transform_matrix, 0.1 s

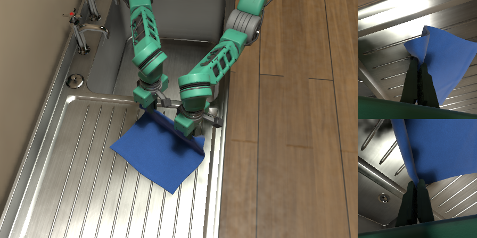R 465 43 65, 8 -2 -100, 96 -26 9, 4. L 507 195 65, 8 -3 -100, 96 -26 9, 4. Base. Camera 1040 411 1113, -47 -22 -85, -39 92 -2
right matrix: 0.257 0.963 0.082 0.465 0.966 -0.256 -0.022 0.043 0.000 0.085 -0.996 0.065; gripper: 0.004
left matrix: 0.256 0.963 0.085 0.507 0.967 -0.255 -0.026 0.195 -0.003 0.088 -0.996 0.065; gripper: 0.004
base: 0.000 0.000 0.000

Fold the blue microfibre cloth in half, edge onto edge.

right matrix: 0.248 0.965 0.085 0.506 0.969 -0.247 -0.021 0.032 0.001 0.087 -0.996 0.069; gripper: 0.000
left matrix: 0.248 0.965 0.086 0.549 0.969 -0.247 -0.025 0.184 -0.003 0.090 -0.996 0.069; gripper: 0.000
